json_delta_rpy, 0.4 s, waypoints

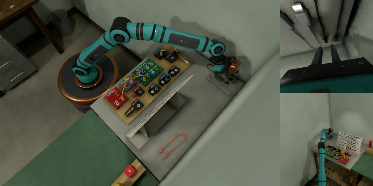R 860 729 36, 66 13 -74, -19 98 0, 26. Camera 1059 23 1019, -39 18 -90, 55 84 -7

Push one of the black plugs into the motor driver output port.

{"arm": {"position": {"x": 6.5, "y": 3.8, "z": -30.8}, "rotation": {"roll": -0.1, "pitch": 0.1, "yaw": -1.0}, "grip": 0.20}}
